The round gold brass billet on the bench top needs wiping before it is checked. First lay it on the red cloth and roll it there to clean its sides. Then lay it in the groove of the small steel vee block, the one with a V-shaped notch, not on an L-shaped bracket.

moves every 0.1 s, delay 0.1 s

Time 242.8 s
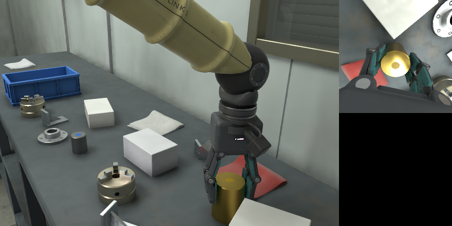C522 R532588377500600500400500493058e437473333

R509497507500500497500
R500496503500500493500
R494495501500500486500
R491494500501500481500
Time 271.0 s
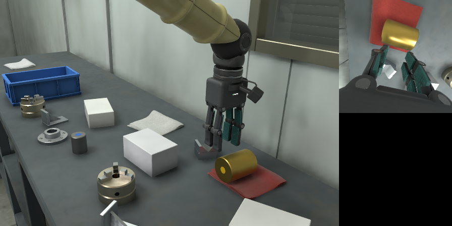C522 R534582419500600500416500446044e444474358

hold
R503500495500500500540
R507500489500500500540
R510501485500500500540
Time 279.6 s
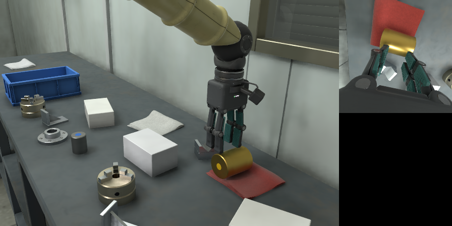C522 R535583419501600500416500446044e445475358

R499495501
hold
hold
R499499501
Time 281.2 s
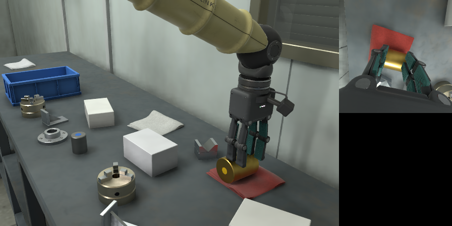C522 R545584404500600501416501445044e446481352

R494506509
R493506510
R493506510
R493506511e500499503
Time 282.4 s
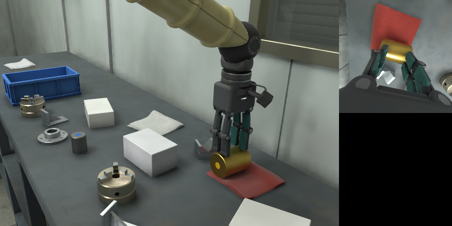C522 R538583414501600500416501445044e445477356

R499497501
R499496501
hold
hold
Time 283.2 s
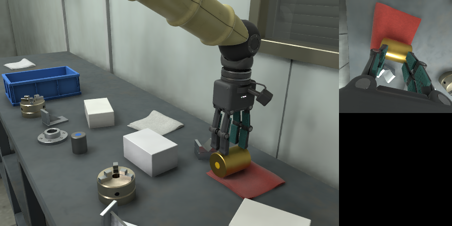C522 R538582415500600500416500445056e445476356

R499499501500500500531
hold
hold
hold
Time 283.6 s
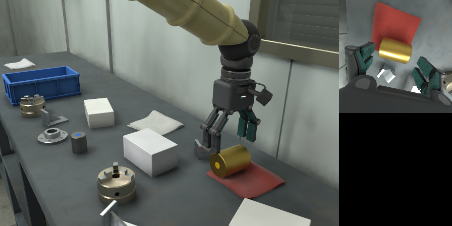C522 R538582415500600500416500445098e445476356

hold
R500500500
R501503499
R502506498
R501509498
R500512499
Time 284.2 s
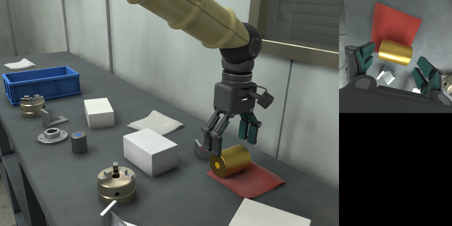C522 R538584414500600500416500445098e445477356

R499519500
R499524501
R500520500
R500511500
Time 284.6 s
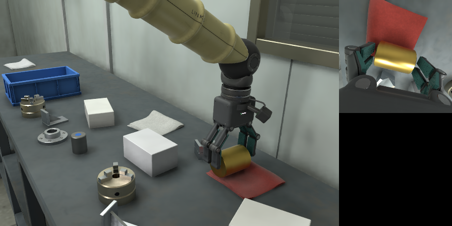C522 R538593414500600500416500445098e447481357

R499504500
hold
hold
R499499500500500500460
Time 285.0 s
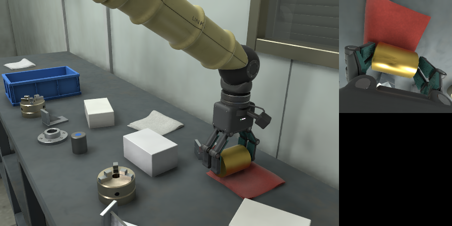C522 R538595414500600500416500445098e448482358

R499499501500500500460
R499499501500500500460
R499500500500500500460
R499500500499500500490
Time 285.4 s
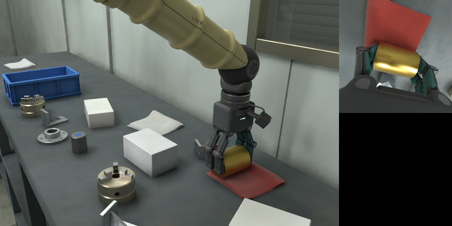C522 R538595414500600501416501445080e448482358

R499500500499500501490
R499500500499500501490
hold
R499498500
R499492500
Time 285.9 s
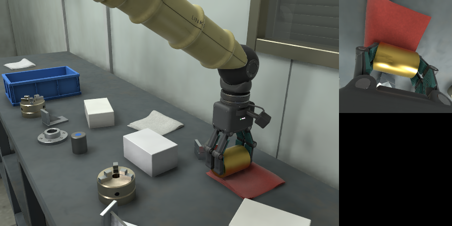C522 R538595414501600500416501445080e448482358

R499485500500499501500
R496476503500495500500
R493469506500491499500e493488493
R489467510500487499500e492488491
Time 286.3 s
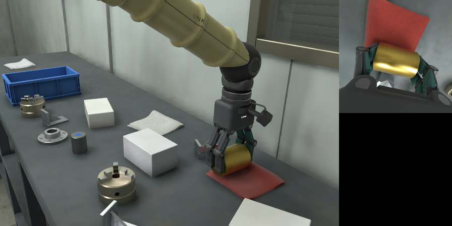C522 R538592414499600500418499443080e447480357

R487466511500484500500e494489492
R486473511500482500500e496491493
R487480510500481500500e497494494
R487489508501482500500e498496495
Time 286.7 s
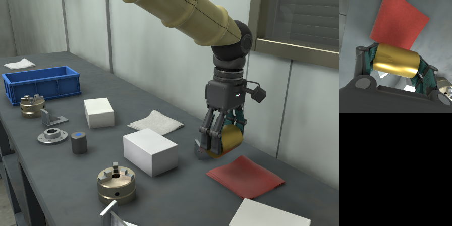C522 R533582418500600500434500425080e444476353

R487491509501482500500
R487491510500482500500
R486491510500481500500
R487492510500482500500
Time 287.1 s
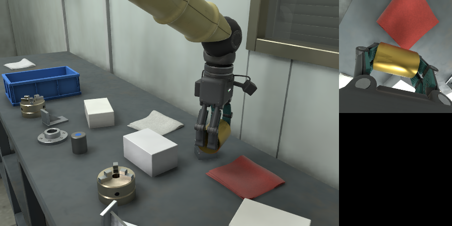C522 R528581421500600500457500410080e443475351

R487493509500482500500
R487492509500482500500
R486492509501482500500
R485492510501482500500
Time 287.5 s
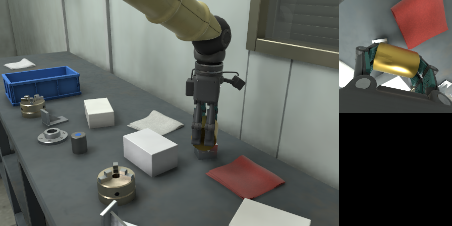C522 R523581425500600500483500401080e443475350

R486493509500482500500
R487493510500484500500e501503496
R487492510500486500500e501503496
R488492507500489500500e500500498
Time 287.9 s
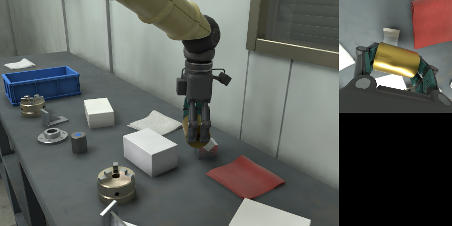C522 R518581429500600500510500400080e443476348

R490492506501492500500e499498499
R494492504
R497492501500499499500
R498492500
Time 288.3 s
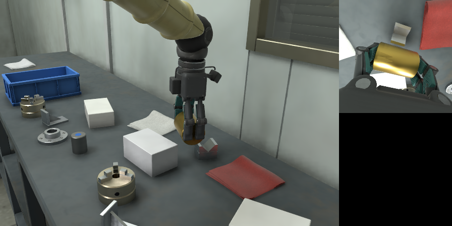C522 R515581432499600501522501402080e443476347

hold
hold
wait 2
R497491501
hold
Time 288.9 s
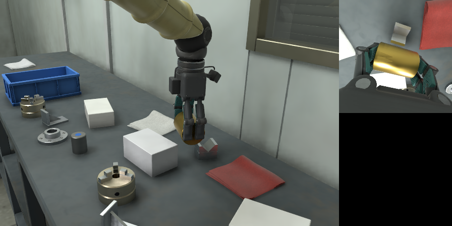C522 R514581431500600500522500403080e443476347

hold
hold
R508492503
R518493505
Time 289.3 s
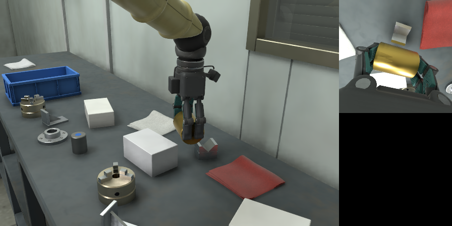C522 R514581432500600500522500403080e442475347

R527500508
R529507509
R519509506
R505505502
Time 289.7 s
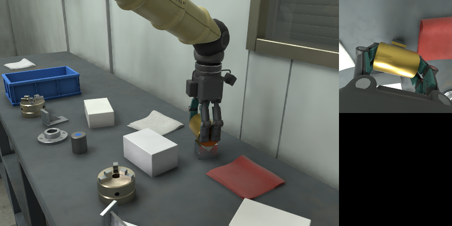C522 R526585435499600500522500402080e447481355

R498500500
R498498501
hold
hold
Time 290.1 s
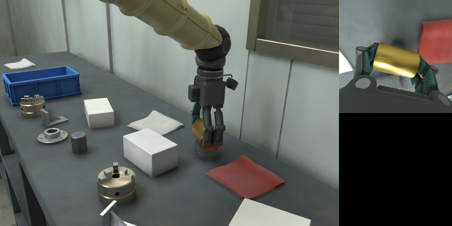C522 R527587435500600500522500402080e448483357

R499493500
hold
hold
hold
R498492500
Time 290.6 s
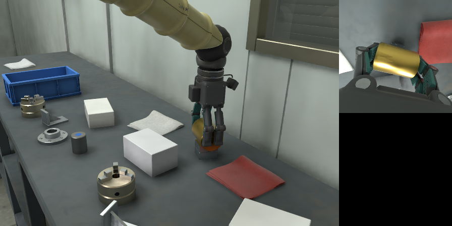C522 R527587435500600500522500402080e448483357

hold
hold
hold
R498492501500500500532
R498498501
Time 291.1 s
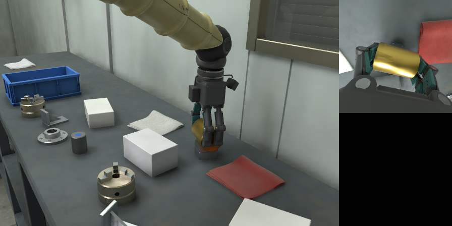C522 R527587435500600500522500402080e448483357

hold
hold
hold
hold
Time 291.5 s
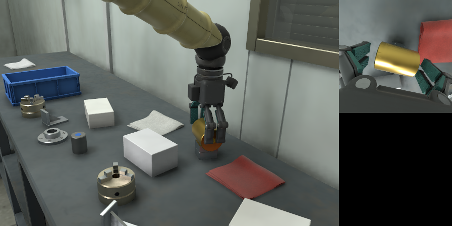C522 R527587435500600500522500402112e448482357

hold
R499494501
R500486501
R499474501
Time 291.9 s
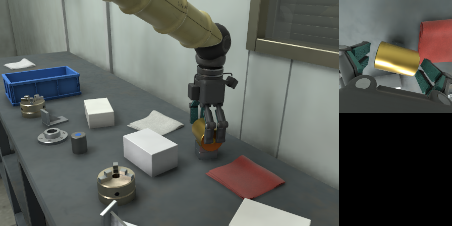C522 R526585435500600500522500402112e448482357

R498463500
R493454498
R487449497e485477486
R484452496e485479484
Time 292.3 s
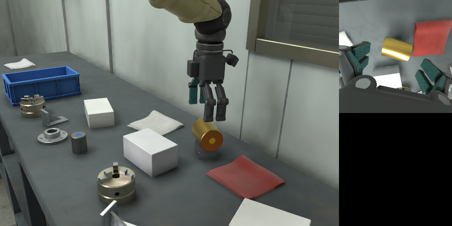C522 R525569434500600500522500402112e444476355

R485462496
R490476497
R496490499
hold
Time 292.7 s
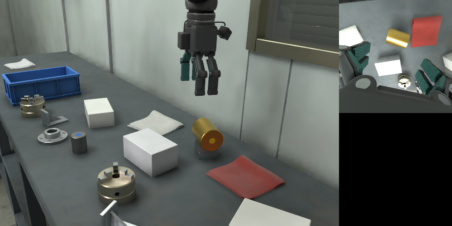C522 R519555433500600500522500403112e439468349

hold
hold
hold
hold
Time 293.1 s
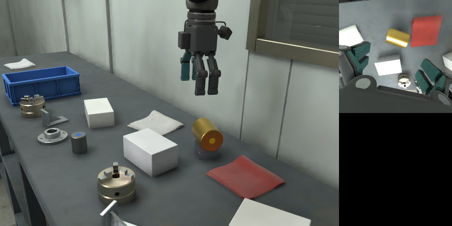C522 R519555433500600500522500402112e439468349

R500501500
hold
hold
hold
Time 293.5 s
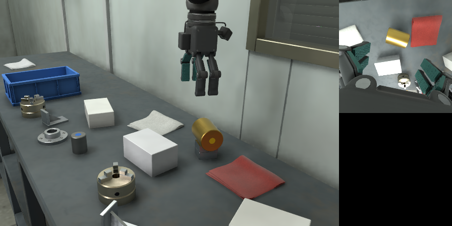C522 R520555433500600500522500402112e439468349

hold
hold
hold
hold
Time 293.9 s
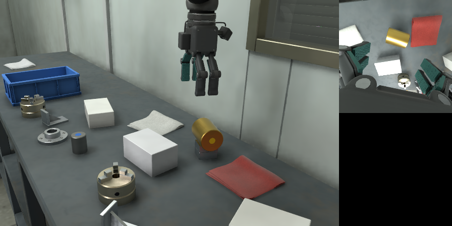C522 R520555433500600500522500402112e439468349

hold
hold
hold
hold
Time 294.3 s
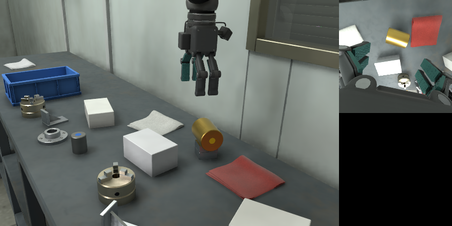C522 R519555433500600500522500402112e439468349

done
